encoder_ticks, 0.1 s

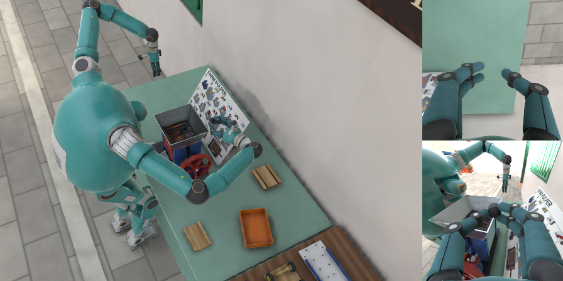R joints 45 77 -28 87 164 -87 4, 411 -254 326, -21 97 -12, 98 21 0, 13, tips 0 -15 145, 12 18 146, -12 14 147. L joints 124 87 -124 115 -75 64 121, 407 338 173, 0 0 -100, 17 99 0, 30, tips 0 24 145, 12 -22 146, -12 -23 146. Torso joints 471. Base. Camera -233 -1184 1581, 36 52 -77, 85 -52 4
2558,2928,1728,3035,3915,1061,2089,13,0,-15,145,12,18,146,-12,14,147,3460,3035,633,3354,1199,2774,3429,30,0,24,145,12,-22,146,-12,-23,146,471,0,0,2048

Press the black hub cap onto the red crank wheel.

2559,2927,1728,3035,3915,1060,2090,1,0,-2,140,12,7,143,-12,4,143,3460,3036,633,3355,1197,2773,3429,30,0,24,145,12,-22,146,-12,-23,146,471,-11,-5,1976
